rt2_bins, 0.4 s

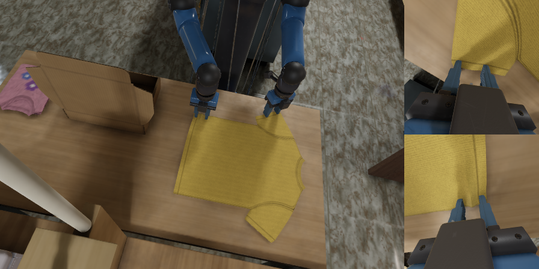R 366 -8 14, 0 0 -100, 14 -99 0, 30. L 247 249 15, 0 0 -100, 64 -77 0, 40. Base. Camera 955 99 901, -49 -7 -87, -32 94 10

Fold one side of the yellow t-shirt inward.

0 128 131 128 128 127 128 198 128 128 128 129 128 128 190 128 128 128
